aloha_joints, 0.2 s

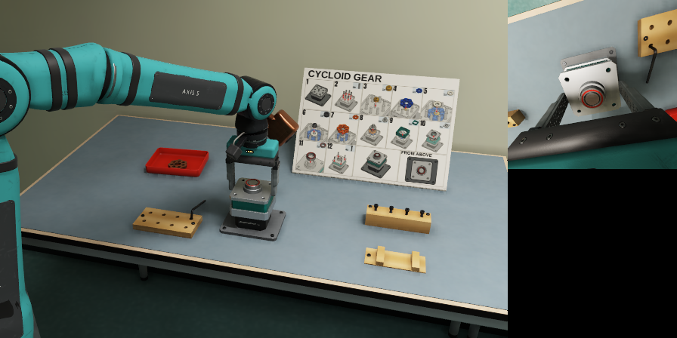R joints 39 4 107 0 69 -33, 543 -391 103, 0 0 -100, 11 99 0, 92. Camera -499 -557 749, 86 14 -49, 15 -99 -1
[0.681, 0.077, 1.867, -0.001, 1.196, -0.568, 0.84]

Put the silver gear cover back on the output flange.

[0.682, 0.078, 1.870, 0.000, 1.192, -0.570, 0.68]
